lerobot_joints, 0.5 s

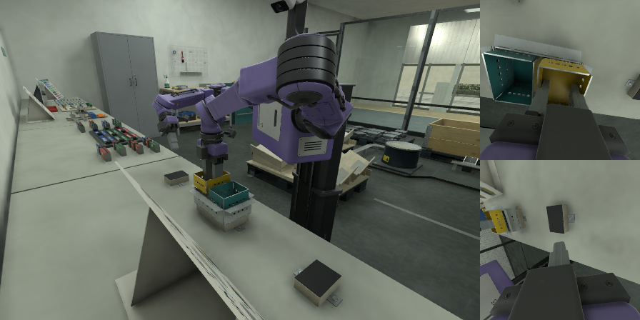R joints 93 70 82 105 -28 -85 26, 460 -212 116, -13 61 -78, 38 -69 -61, 0. L joints 125 43 57 130 -52 -82 123, 365 126 107, 0 0 -100, 38 -93 0, 40. Torso joints 744. Base. Camera 496 790 426, -29 -89 -35, -95 31 2
{"right_j1.pos": 93.1, "right_j2.pos": 69.5, "right_j3.pos": 81.5, "right_j4.pos": 104.8, "right_j5.pos": -28.3, "right_j6.pos": -84.7, "right_j7.pos": 26.4, "right_grip.pos": 0, "left_j1.pos": 124.8, "left_j2.pos": 43.3, "left_j3.pos": 57.4, "left_j4.pos": 130.4, "left_j5.pos": -51.6, "left_j6.pos": -82.1, "left_j7.pos": 122.9, "left_grip.pos": 43, "t1.pos": 743.9, "forward.pos": 0.0, "left.pos": 0.0, "turn_left.pos": 0.0}

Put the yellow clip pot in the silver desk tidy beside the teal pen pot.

{"right_j1.pos": 93.0, "right_j2.pos": 69.6, "right_j3.pos": 81.5, "right_j4.pos": 104.8, "right_j5.pos": -28.2, "right_j6.pos": -84.7, "right_j7.pos": 26.2, "right_grip.pos": 0, "left_j1.pos": 122.7, "left_j2.pos": 45.6, "left_j3.pos": 56.9, "left_j4.pos": 127.8, "left_j5.pos": -45.8, "left_j6.pos": -82.5, "left_j7.pos": 116.5, "left_grip.pos": 45, "t1.pos": 744.0, "forward.pos": 0.0, "left.pos": 0.0, "turn_left.pos": 0.0}
